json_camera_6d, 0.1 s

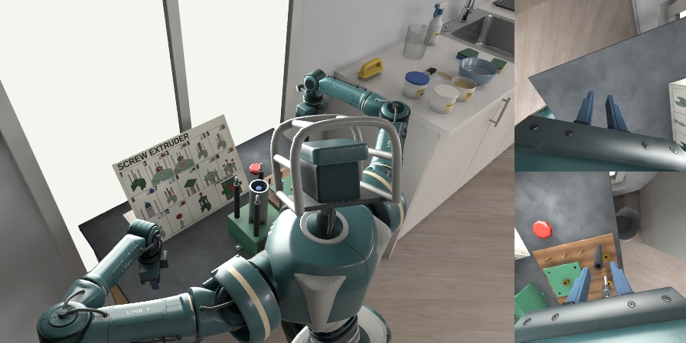R 191 -154 1532, -2 73 68, 76 -43 48, 36. L -281 303 1146, -2 73 69, -13 -68 72, 22. Base. Camera 1090, 2 -73 -68
{"right": {"position": [0.191, -0.154, 1.532], "rotation": [-0.645, -0.531, 0.549, 0.764, -0.431, 0.480], "gripper": 0.036}, "left": {"position": [-0.281, 0.303, 1.146], "rotation": [-0.992, 0.070, -0.107, -0.126, -0.684, 0.718], "gripper": 0.022}, "base": [0.000, 0.000, 0.000]}

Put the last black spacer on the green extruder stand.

{"right": {"position": [0.190, -0.152, 1.534], "rotation": [-0.646, -0.532, 0.548, 0.763, -0.432, 0.480], "gripper": 0.036}, "left": {"position": [-0.281, 0.303, 1.146], "rotation": [-0.992, 0.070, -0.107, -0.126, -0.684, 0.718], "gripper": 0.022}, "base": [0.000, 0.000, 0.000]}
